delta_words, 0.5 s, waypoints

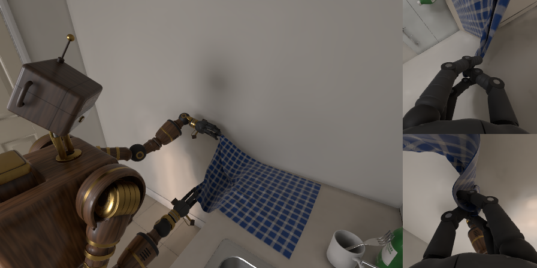R -37 720 748, 66 -18 73, -33 81 49, 0, tips 0 10 139, 23 -14 139, 0 19 152, -23 -13 139. L 88 521 1014, 87 28 -42, 1 82 57, 0, tips 0 -2 141, 23 13 140, 0 -14 150, -23 12 140. Camera 1569, -1 45 89, 100 2 0

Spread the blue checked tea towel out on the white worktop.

R up 10 tipaway 0 open 1t500512491i500501500m500468486r500500500 L down 1t500485489i500500500m500525489r500500500
